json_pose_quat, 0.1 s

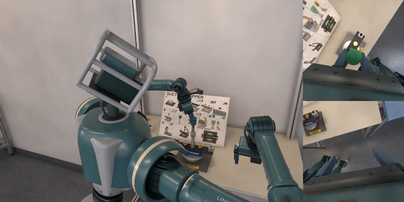R 399 -300 1104, 34 18 -92, 47 -88 1, 110. L 519 116 1068, 25 -21 -94, -64 -77 0, 40. Base. Camera -257 -634 1644, 52 76 -39, 81 -59 -6
{"right": {"position": [0.399, -0.300, 1.104], "rotation": [0.045, -0.951, -0.237, -0.192], "gripper": 0.110}, "left": {"position": [0.519, 0.116, 1.068], "rotation": [0.058, 0.927, -0.337, 0.158], "gripper": 0.040}, "base": [0.000, 0.000, 0.000]}

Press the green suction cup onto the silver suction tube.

{"left": {"position": [0.519, 0.115, 1.062], "rotation": [0.058, 0.926, -0.337, 0.158], "gripper": 0.030}}
